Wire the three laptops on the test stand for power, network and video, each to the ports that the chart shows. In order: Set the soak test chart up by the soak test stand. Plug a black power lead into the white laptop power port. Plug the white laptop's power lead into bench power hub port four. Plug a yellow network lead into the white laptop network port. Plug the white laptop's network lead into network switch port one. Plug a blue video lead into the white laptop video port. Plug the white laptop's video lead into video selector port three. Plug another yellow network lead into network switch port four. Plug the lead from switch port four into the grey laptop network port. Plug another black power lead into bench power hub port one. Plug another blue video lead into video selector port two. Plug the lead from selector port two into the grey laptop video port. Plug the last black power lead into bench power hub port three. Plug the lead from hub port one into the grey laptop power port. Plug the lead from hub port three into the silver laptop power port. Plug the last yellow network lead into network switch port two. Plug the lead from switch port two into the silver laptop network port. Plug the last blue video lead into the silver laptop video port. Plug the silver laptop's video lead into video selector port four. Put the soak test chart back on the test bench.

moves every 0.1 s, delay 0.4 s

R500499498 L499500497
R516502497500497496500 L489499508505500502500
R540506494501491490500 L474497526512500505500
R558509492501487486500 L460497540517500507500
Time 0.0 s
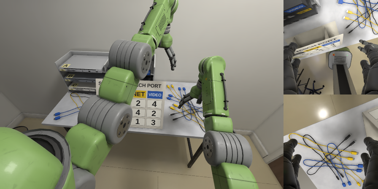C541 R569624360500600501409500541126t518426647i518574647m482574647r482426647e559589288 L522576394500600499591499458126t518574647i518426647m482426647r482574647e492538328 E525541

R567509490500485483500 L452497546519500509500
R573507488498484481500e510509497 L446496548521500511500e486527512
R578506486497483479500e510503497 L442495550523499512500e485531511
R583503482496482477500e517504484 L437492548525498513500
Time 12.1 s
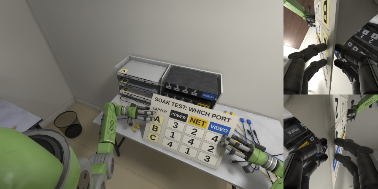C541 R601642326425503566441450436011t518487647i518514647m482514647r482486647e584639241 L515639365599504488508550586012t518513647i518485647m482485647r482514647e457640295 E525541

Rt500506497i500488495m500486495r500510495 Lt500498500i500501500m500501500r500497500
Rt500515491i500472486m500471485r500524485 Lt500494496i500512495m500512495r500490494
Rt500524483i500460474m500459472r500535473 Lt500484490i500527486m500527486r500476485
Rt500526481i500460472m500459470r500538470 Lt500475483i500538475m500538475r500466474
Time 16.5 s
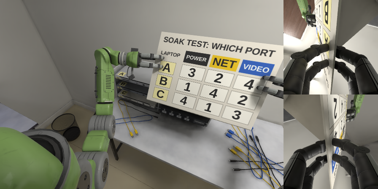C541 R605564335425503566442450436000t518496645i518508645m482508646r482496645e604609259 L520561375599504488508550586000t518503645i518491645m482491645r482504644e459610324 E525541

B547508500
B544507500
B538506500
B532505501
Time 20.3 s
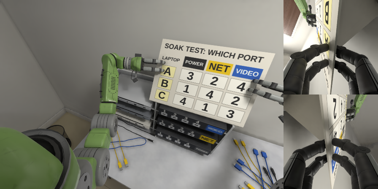C541 R609574344425502566442450436000t518493646i518510646m482510646r482493646e604609261 L524572384599503488509551586000t518505645i518489646m482489646r482506645e460611325 E525541

Rt500483501i500517501m500516500r500482501 Lt500518502i500481501m500480501r500519502
Rt500484501i500516501m500515501r500483501 Lt500516501i500484501r500518501
Ri500509500m500509500r500489500 Li500492500m500492500
Rt500495500i500503500m500504500 Lt500505500i500499500m500499500r500506500
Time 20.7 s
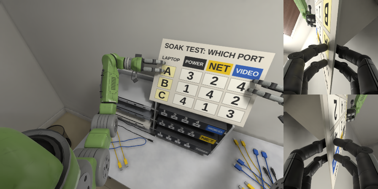C541 R609575345425503566442450436009t518489645i518514645m482514646r482489646e603609261 L524572384599504488508551586010t518511645i518485645m482485645r482510645e460611324 E525541

hold
hold
Rr500499500
hold
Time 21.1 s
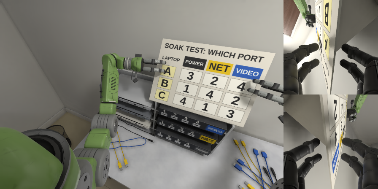C541 R609574344425503566442450436043t518472647i518530647m482529647r482472647e603609261 L524572383599504488508551586044t518528647i518469646m482468646r482528646e460611324 E525541

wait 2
R500499498 L498499499
R503499496 L495499500
R507499493 L490499500
R512499487 L482499501
R516499482 L475498502
R520500480500501499500 L473499502
R520500479500502498500 L474500502
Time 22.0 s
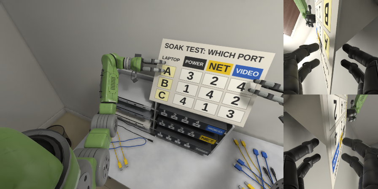C541 R609574344425503566442450436045t518470646i518531646m482531646r482470647e603609260 L523572384599504488508551586044t518530647i518470646m482469646r482530646e460611324 E525541

R517502479500506496500 L479501501500501501500
R514505480499511494500 L486502499501501502500
R512509480498516491500 L493503498501501503500
R509510479497518490500 L497504498501501503500
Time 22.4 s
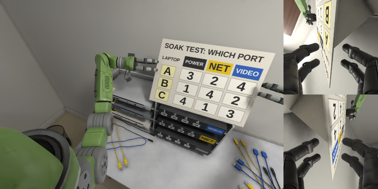C541 R616575338425503566441450436045t518470646i518531646m482531646r482470647e607608257 L514572385599504488508551586044t518530647i518470646m482469646r482530646e455610325 E525541

R508511479495520489500 L499504497501502503500
R508512481494520489500 L500505497501502503500
R508512482493520490500 L500504497501501503500
R508512481492520491500 L500504498501501504500
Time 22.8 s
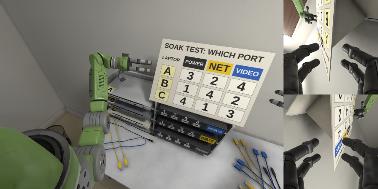C541 R623577330437511577428455447045t518470646i518531646m482531646r482470647e607612249 L508573385599506488508550586044t518530647i518470646m482469646r482530646e452608325 E525541

R508511480491521491500 L500504498501501504500
R508511480490521492500 L499504497501501503500
R508512481490521493500 L499504497501501503500
R508512481489522494500 L500504497501501503500
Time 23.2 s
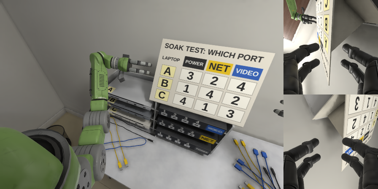C541 R628582323461523589412463471045t518470646i518531646m482531646r482469647e601621242 L508575385598510485508550586044t518530647i518470646m482469646r482530646e452608326 E525541

R508512481488523495500 L500504497501502504500
R508512481488523496500 L500505497501502504500
R509512481487522498500 L500505498501501503500
R510512481487523499500 L500505498501501503500
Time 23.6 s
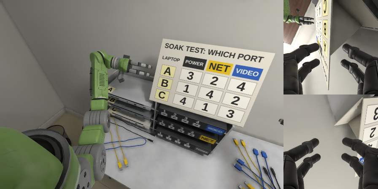C541 R632588315494539592404473505045t518470646i518531646m482531646r482469647e594626238 L508578384598515484506549587044t518530647i518470646m482469646r482530646e452607326 E525541

R510512481487524500500 L501504497501501504500
R509512481487524501500 L501504497501501504500
R508512481487523502500 L500504497501501503500
R508512482488521503500 L500503498501501503500
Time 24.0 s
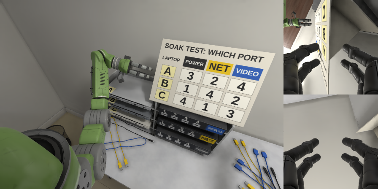C541 R638595306530555578412485544045t518470646i518531646m482531646r482469647e588627239 L508580383596521482506548588044t518530647i518470646m482469646r482530646e453606327 E525541

R506509486491516502500e491492505 L500502498e501499502
R504506491494510502500 L500501498500501501500
R502503495497505501500
hold
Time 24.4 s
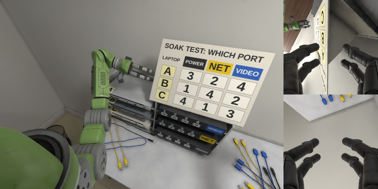C541 R643600297552568552433495574045t518470646i518531646m482531646r482469647e583626243 L509583382595526481505547588044t518530647i518470646m482469646r482530646e454606327 E525541

hold
hold
hold
hold
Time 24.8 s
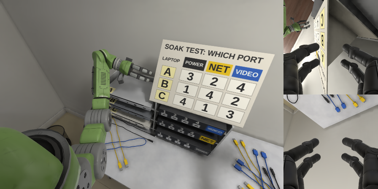C541 R645604292558573536446500584045t518470646i518531646m482531646r482469647e580624244 L509584382594528480505547588044t518530647i518470646m482469646r482530646e454606327 E525541

L500499498
hold
L500499498
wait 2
Lt500503501i500498501m500498501r500503501
Lt500513503i500487503m500488503r500513503
Lt500528503i500472503m500473503r500528503
Lt500534500i500464500m500465500r500536500
Lt500528497i500470497m500470497r500530497
Lt500516497
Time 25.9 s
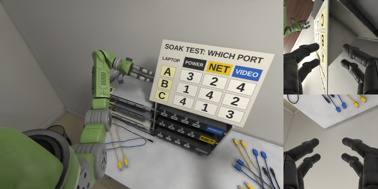C541 R645604292558573536446501584045t518470646i518531646m482531646r482469647e580624244 L509584382594528480505547588046t518531647i518469647m482468646r482531647e454606327 E525541

Lt500507498
hold
hold
B499503500
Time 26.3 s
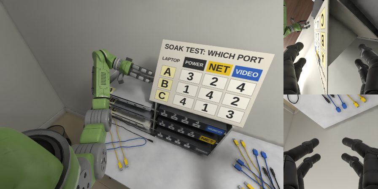C541 R645604292558573536446501584045t518470646i518531646m482531646r482469647e580624244 L509584382594528480505547588118t518567649i518433649m482433649r482567649e454606327 E525541

B495510500
B488521500
B482533500
B477543500
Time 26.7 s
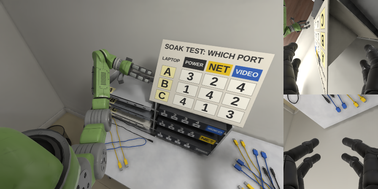C541 R645604292558573536446501584045t518470646i518531646m482531646r482469647e580624244 L509584382594528480505547588126t518574647i518426647m482426647r482573647e454606327 E525541

B474550500
B471555500
B470557500
B470556500
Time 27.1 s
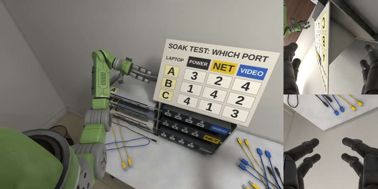C541 R644605292557574536446500584045t518470646i518531646m482531646r482469647e577624244 L508584382594529480504547588126t518574647i518426647m482426647r482573647e451606327 E525541

B472553501
B474548501
B478540500
B483531500
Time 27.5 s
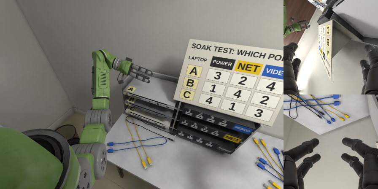C541 R645604292558573536446501584045t518470646i518531646m482531646r482469647e581624244 L509584382594528480505547588126t518574647i518426647m482426647r482573647e454606327 E525541

B489521500
hold
hold
hold
